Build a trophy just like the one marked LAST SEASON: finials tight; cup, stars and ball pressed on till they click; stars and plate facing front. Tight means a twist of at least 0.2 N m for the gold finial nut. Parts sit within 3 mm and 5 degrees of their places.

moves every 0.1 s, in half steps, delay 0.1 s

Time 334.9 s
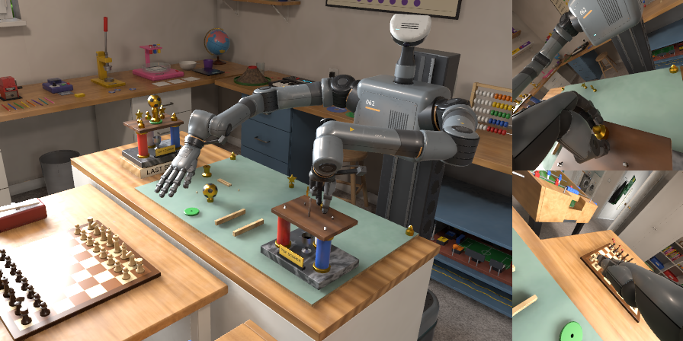C524 R447671593500600500447500415029t559603574i533643596m506653601r478644597e510621689 L550657546501600503508503400030t517476624i526430625m506430625r487460567e631608538

L502498499501400502500
L500500500501402502500
L501500502501406502500e581464499
L502500499501410502500
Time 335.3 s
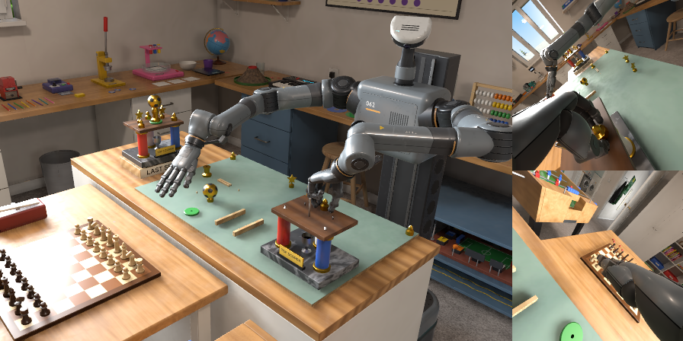C524 R448670593500600500447500415029t559603574i533643596m506653601r478644597e510622689 L550658546499600502574502433030t517476624i526430625m506430625r487460567e652603534

L502500499501414502500
L501500502499420503500
L501500504499424503500
L499498506499422503500e511520498
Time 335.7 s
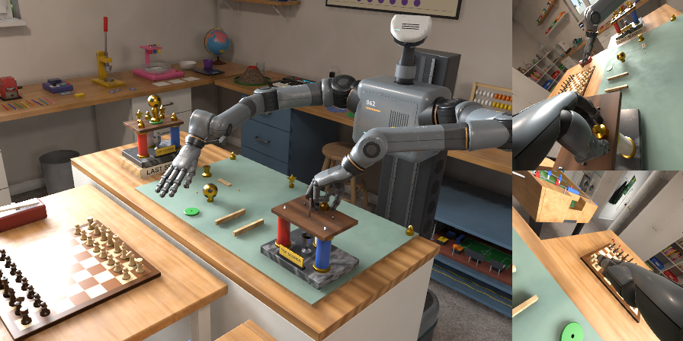C524 R448671593500600500447500415029t559603574i533643596m506653601r478644597e510622689 L550658546499600501600501497030t517476624i526430625m506430625r487460567e664596535

L499498503499418503500e496542493
L500500500499412503500
L499500498500406500500
L497500499500402500500
